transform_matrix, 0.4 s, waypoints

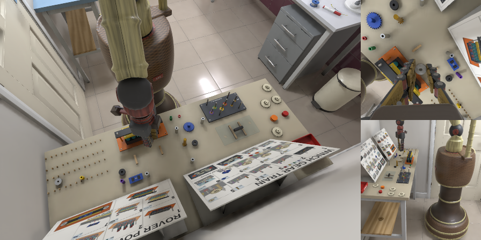R 539 -228 139, 1 -1 -100, 69 -72 1, 23. Base. Camera 812 -298 774, -38 29 -88, 57 82 2
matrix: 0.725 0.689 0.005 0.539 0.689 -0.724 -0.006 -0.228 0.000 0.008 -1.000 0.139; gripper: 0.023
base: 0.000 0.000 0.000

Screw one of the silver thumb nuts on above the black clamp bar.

matrix: -0.081 0.997 0.002 0.500 0.997 0.081 -0.001 -0.191 -0.001 0.002 -1.000 0.138; gripper: 0.000
